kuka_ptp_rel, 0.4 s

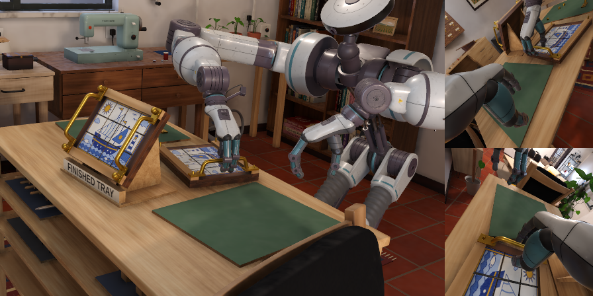R joints -42 138 77 107 96 -48 4, 726 -24 67, -3 -3 -100, 49 87 -4, 35, tips 21 30 153, 30 86 155, 6 86 154. L joints 146 71 -104 118 96 -54 3, 679 257 121, 0 0 -100, -71 70 0, 66, tips 21 -15 153, 30 -101 155, 5 -101 154. Torso joints 285. Base. Camera 1997 1104 693, -70 -63 -32, -69 72 8

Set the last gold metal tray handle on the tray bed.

R: PTP_REL {A1 1.49, A2 0.01, A3 0.76, A4 -0.17, A5 1.68, A6 -1.36, A7 -0.31}
R: GRIP(35.9)
L: PTP_REL {A1 0.18, A2 0.00, A3 0.11, A4 0.00, A5 0.12, A6 -0.17, A7 0.01}
SET_torso({t1 -1.9})
